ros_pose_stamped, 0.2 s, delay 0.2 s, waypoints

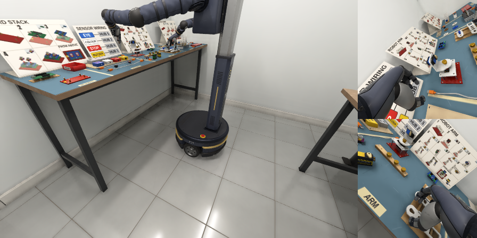R 444 -164 894, 1 0 -100, 97 23 1, 44, tips 15 18 125, 24 77 125, 7 77 125, -10 41 66, -22 39 60. L 694 242 981, 15 -21 -97, -55 79 -26, 20, tips 15 -23 124, 15 -71 125, 6 -43 74, -9 -40 66, -22 -39 59. Base. Camera -370 1202 1127, 39 -73 -55, -88 -48 2
right_pose: {position: {x: 0.4442, y: -0.1636, z: 0.8935}, orientation: {x: 0.620, y: 0.785, z: 0.003, w: 0.003}}
right_gripper: {position: 0.0445}
right_thumb: {thumb_x: 0.0147, thumb_y: 0.0175, thumb_z: 0.1245}
right_index: {index_x: 0.0237, index_y: 0.0769, index_z: 0.1252}
right_middle: {middle_x: 0.0067, middle_y: 0.0771, middle_z: 0.1251}
right_ring: {ring_x: -0.0099, ring_y: 0.0407, ring_z: 0.0655}
right_little: {little_x: -0.0215, little_y: 0.0387, little_z: 0.0596}
left_pose: {position: {x: 0.6938, y: 0.2422, z: 0.9810}, orientation: {x: -0.298, y: 0.946, z: -0.125, w: 0.041}}
left_gripper: {position: 0.0195}
left_thumb: {thumb_x: 0.0151, thumb_y: -0.0226, thumb_z: 0.1243}
left_index: {index_x: 0.0151, index_y: -0.0709, index_z: 0.1253}
left_middle: {middle_x: 0.0065, middle_y: -0.0434, middle_z: 0.0740}
left_ring: {ring_x: -0.0095, ring_y: -0.0404, ring_z: 0.0656}
left_little: {little_x: -0.0215, little_y: -0.0395, little_z: 0.0591}
base: {forward: 0.0000, left: 0.0000, turn_left: 0.000}

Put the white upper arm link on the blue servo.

right_pose: {position: {x: 0.4441, y: -0.1632, z: 0.8751}, orientation: {x: 0.620, y: 0.785, z: 0.003, w: 0.003}}
right_gripper: {position: 0.0414}
right_thumb: {thumb_x: 0.0147, thumb_y: 0.0188, thumb_z: 0.1245}
right_index: {index_x: 0.0237, index_y: 0.0749, index_z: 0.1252}
right_middle: {middle_x: 0.0067, middle_y: 0.0751, middle_z: 0.1251}
right_ring: {ring_x: -0.0099, ring_y: 0.0409, ring_z: 0.0649}
right_little: {little_x: -0.0213, little_y: 0.0387, little_z: 0.0597}
left_pose: {position: {x: 0.6939, y: 0.2422, z: 0.9811}, orientation: {x: -0.293, y: 0.947, z: -0.124, w: 0.045}}
left_gripper: {position: 0.0189}
left_thumb: {thumb_x: 0.0152, thumb_y: -0.0223, thumb_z: 0.1243}
left_index: {index_x: 0.0154, index_y: -0.0709, index_z: 0.1250}
left_middle: {middle_x: 0.0064, middle_y: -0.0434, middle_z: 0.0742}
left_ring: {ring_x: -0.0095, ring_y: -0.0404, ring_z: 0.0654}
left_little: {little_x: -0.0214, little_y: -0.0395, little_z: 0.0592}
